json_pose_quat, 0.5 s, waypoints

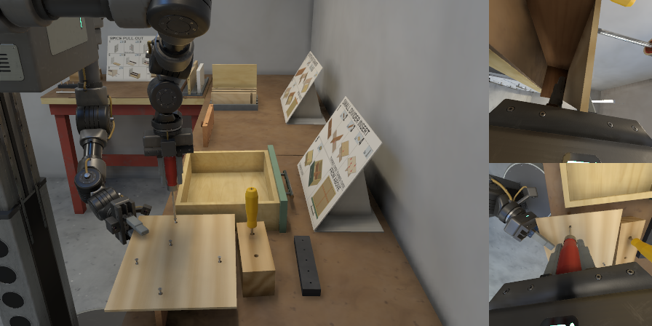R 371 -117 1015, 0 -2 -100, 98 18 0, 27. L 302 -172 887, 68 -73 0, 0 0 100, 22. Base. Camera 560 -994 1469, -2 91 -42, 100 2 0
{"right": {"position": [0.371, -0.117, 1.015], "rotation": [0.006, 0.642, 0.767, -0.006], "gripper": 0.027}, "left": {"position": [0.302, -0.172, 0.887], "rotation": [0.658, 0.658, 0.258, 0.259], "gripper": 0.022}, "base": [0.000, 0.000, 0.000]}

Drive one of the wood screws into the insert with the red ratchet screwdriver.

{"right": {"position": [0.373, -0.115, 1.011], "rotation": [0.008, 0.073, 0.997, 0.003], "gripper": 0.000}, "left": {"position": [0.303, -0.172, 0.887], "rotation": [0.658, 0.658, 0.258, 0.258]}}
